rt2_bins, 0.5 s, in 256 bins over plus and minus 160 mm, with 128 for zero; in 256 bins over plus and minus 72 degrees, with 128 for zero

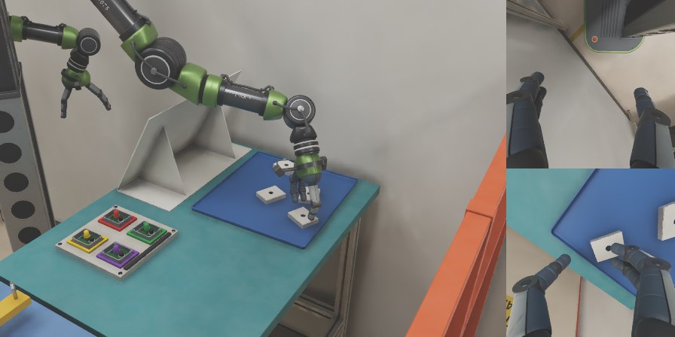R 571 -538 938, 2 4 -100, 2 100 4, 58, tips 0 -38 145, 12 37 147, -12 37 146. L 100 219 945, 12 -1 -99, -99 9 -12, 126, tips 0 75 145, 12 -74 147, -12 -74 147. Base. Camera 74 -1545 1695, 29 81 -50, 94 -33 1

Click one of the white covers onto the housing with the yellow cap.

0 165 189 117 126 129 188 137 128 128 128 128 128 128 128 128 128 128 128 128 128 128 128 0 128 128 128 128 128 128 128 128 128 128 128 128
